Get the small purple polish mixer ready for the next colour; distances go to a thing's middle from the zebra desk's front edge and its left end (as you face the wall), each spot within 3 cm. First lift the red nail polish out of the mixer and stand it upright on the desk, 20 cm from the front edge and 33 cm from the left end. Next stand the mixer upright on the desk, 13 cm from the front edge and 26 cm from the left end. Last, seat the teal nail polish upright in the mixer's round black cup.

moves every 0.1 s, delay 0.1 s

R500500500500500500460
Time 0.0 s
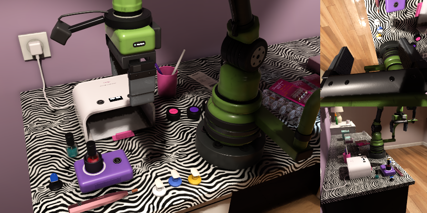C534 R490571371500600500462500593094

R499501501500500500460
R497503502500500499466
R494507504
R491512506501500498500
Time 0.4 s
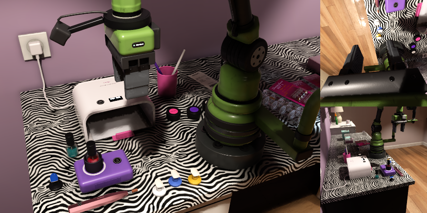C534 R489572372501600500462500593050

R487517509501500497500
R484521512502500496500
R481525514502500496500
R478528515502500496500
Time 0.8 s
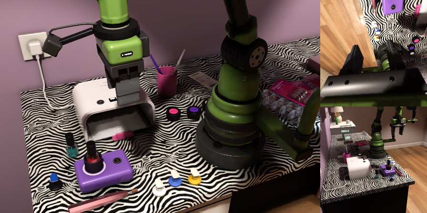C534 R485578375504600501462501593050

R476530516502500495500
R474532517502500495500
R474533518503500495500
R474534519503500495500
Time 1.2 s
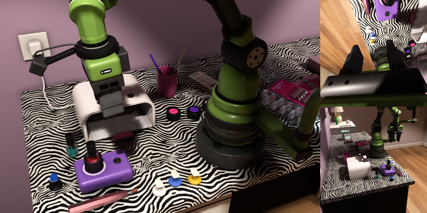C534 R477588380510599503462501593050

R475534518503500495500
R477535516502500495500
R481535512502500495500
R485534510502500495500
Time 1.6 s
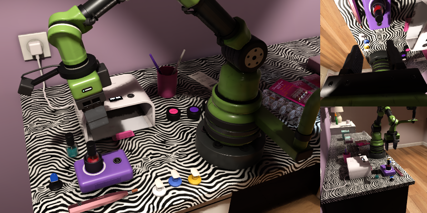C534 R469599386516598506462500593050

R490532507502500496500
R494528505501500497500
R497523503501500498500
R499516502
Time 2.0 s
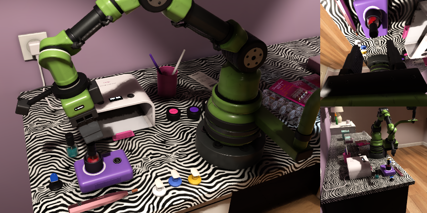C534 R465610388521597508462500593050

R499510501501500499500
hold
hold
hold
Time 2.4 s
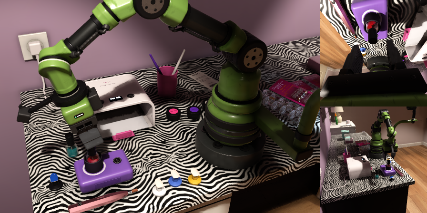C534 R465613389523597509462500593050

R500503500
R500508500
R500514500
R500519500
R500522500
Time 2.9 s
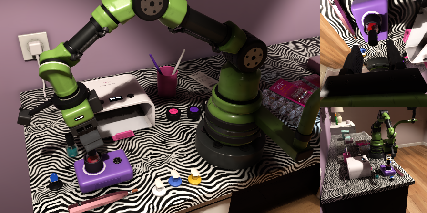C534 R465615389523597509462500593050

R500523500
R501520500
R501515500
R500508500
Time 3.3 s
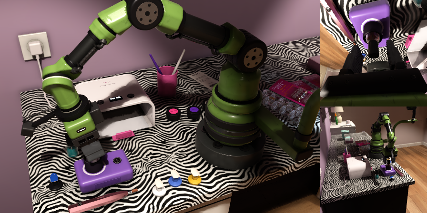C534 R465622389523597509462500593050

R500504500
hold
R500500500500500500495
hold
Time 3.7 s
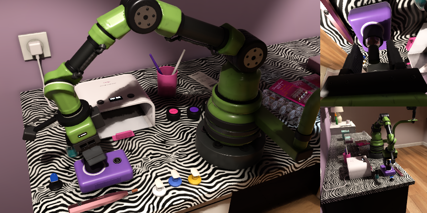C534 R465625389523597509462500593050

R500500500500500500495
hold
R500500500500500500495
hold
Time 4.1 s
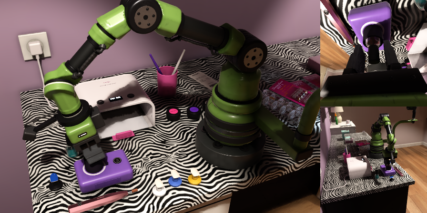C534 R465625389523597509462500593040

R500500500500500500495
hold
R500500500500500500495
hold
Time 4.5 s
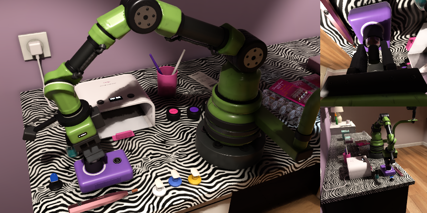C534 R465625389523597509462500593030

R500500500500500500495
hold
R500500500500500500495
hold
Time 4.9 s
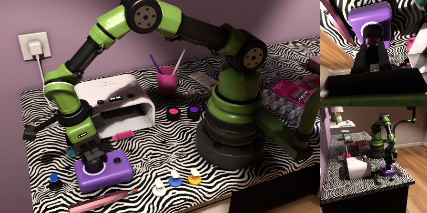C534 R465625389523597509462500593020

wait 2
R500499500500500500495
R500497500
R500493500
R500489500500500500504
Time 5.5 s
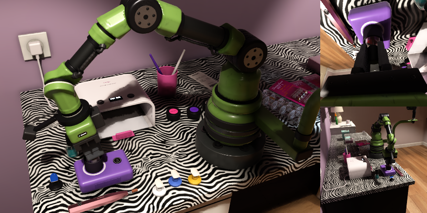C534 R465624389523597509463500593019

R500485501
R500482501
R500478502
R501476502
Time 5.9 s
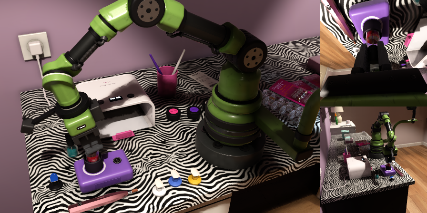C534 R465619389523597509462500593019

R504475504
R509477507
R516484512500502500500
R521493517500503500500
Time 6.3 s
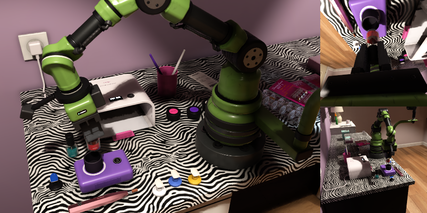C534 R467611390522597509463500593018

R525500521500504500500
R527503522500504499500
R529504524500505499500
R530505524500505499500
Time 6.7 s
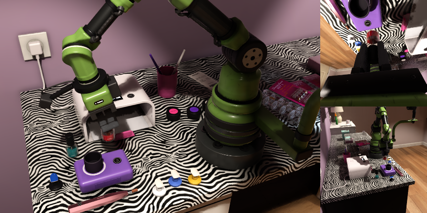C534 R475611397523597508467500594018

R531505526500505500500
R531505525500505500500
R530505526500505500500
R529505525501505500500
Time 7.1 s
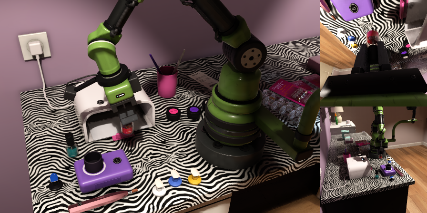C534 R485613406523597506472501596018

R529505525501504500500
R529505524501504499500
R527506523500504499500
R525508521500505499500
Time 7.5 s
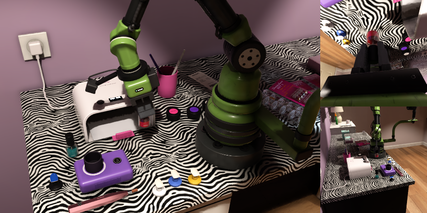C534 R495614414523597505477500597018

R520514518500504500500
R515520513500504500500
R509524508
R505525503
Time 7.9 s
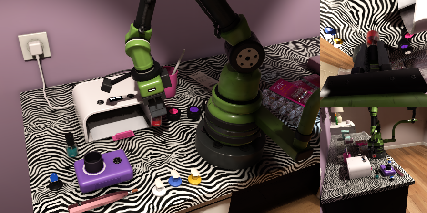C534 R501620420524597504482501598018

R502524501
R501522499
R500518499
R499514499
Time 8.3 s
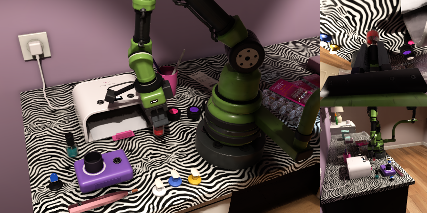C534 R502628420524597504483501598018

R499509500
R500506500
R500503500
hold
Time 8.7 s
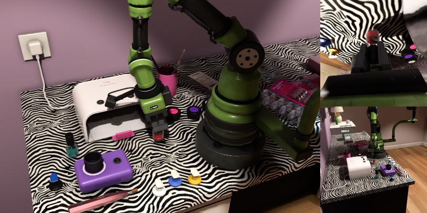C534 R502631420524597504483501598018

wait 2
R500502500
R500503500
R500505500
R500507500
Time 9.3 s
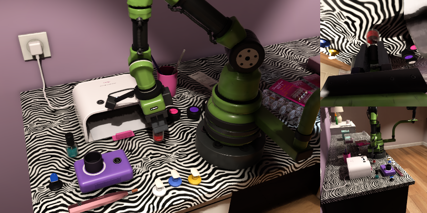C534 R502631420524597504483501598018

R500508501
R500509501
R499507501
R499506500
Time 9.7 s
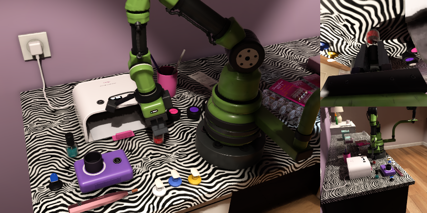C534 R502634420524597503483501598018

hold
hold
hold
R500500500500500500528
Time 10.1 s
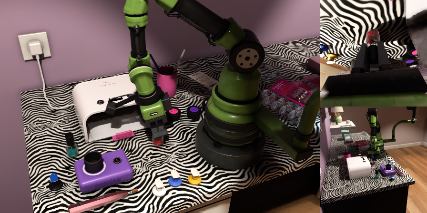C534 R502635420524597504483501598018

hold
hold
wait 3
R501498500
R501495500
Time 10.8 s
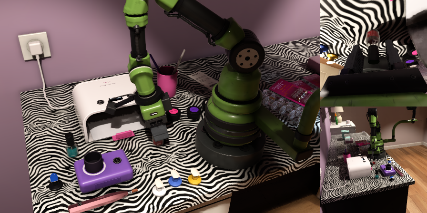C534 R502635420524597504483501598046

R501489500
R500484500
R500479500
R499475500
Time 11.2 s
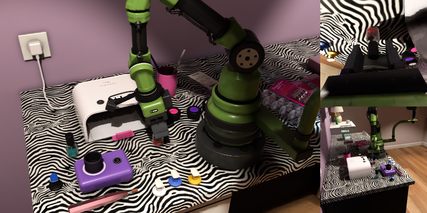C534 R502633420524597504483501598046

R497471497500499500500
R492469494500498501540
R484474487500496502540
R476482481500495503540
